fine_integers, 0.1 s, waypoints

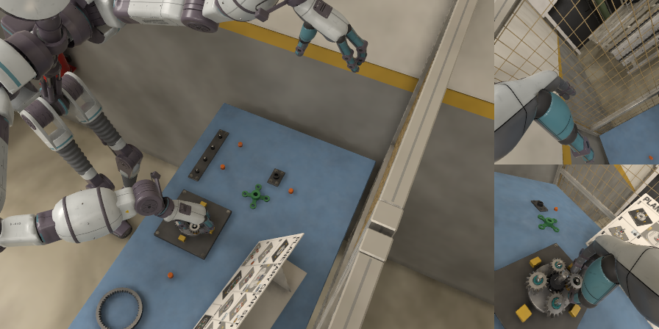R 730 -153 65, 0 1 -100, 87 48 1, 34, tips 20 27 153, 34 82 155, 9 83 154. L 952 189 669, 7 17 -98, -98 -15 -10, 119, tips 21 14 152, 30 -130 154, 6 -130 154. Camera 1253 -597 1458, -31 45 -84, 83 56 -1
73046,-15328,6467,-15927,-27041,-121,3437,1998,2745,15317,3426,8171,15473,925,8271,15438,95175,18882,66888,-22523,19251,830,11900,2141,1354,15193,2993,-12961,15360,582,-13011,15448

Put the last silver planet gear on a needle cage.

72931,-15368,5637,-15691,-27181,-91,2060,2113,4518,14931,3291,7341,15252,853,7439,15145,95204,18893,66849,-22505,19276,798,11900,2139,1351,15194,2993,-12958,15361,582,-13009,15449
